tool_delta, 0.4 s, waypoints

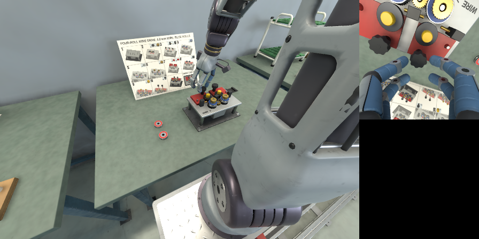R 97 307 493, -13 98 12, -65 1 -76, 36, tips 18 -26 147, 18 26 147, -18 25 146, -18 -25 146. Base. Head -24 48. Camera 443, 0 74 67, 100 0 0

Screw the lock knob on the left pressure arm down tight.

R501502504497500486498t500503500i500498499m500499500r500501500 E499500
